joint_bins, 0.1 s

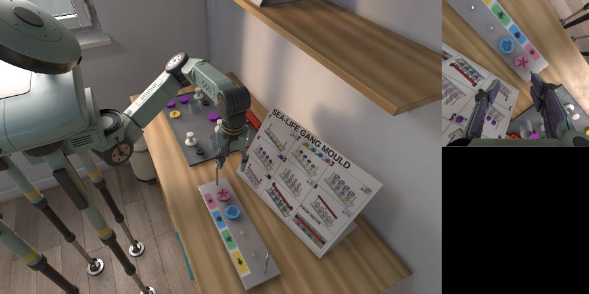R joints -26 113 68 108 61 101 44, 568 -238 182, 0 -1 -100, -73 69 -1, 59. Torso joints 616. Base. Camera 308 -754 853, 27 64 -72, 92 -40 -1

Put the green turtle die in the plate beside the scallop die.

118 123 126 130 131 132 140 126 128 128 128 128
